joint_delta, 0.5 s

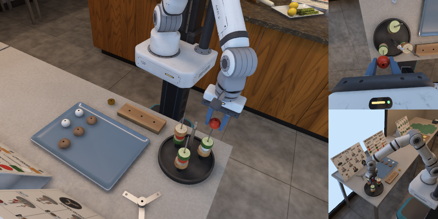R joints -51 32 94 0 53 45, 419 436 198, 0 0 -100, 11 -99 0, 35. Torso joints 522. Base. Camera 931 534 708, -63 -35 -70, -57 82 10

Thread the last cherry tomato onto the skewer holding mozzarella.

R500508503501489499497 B500500500
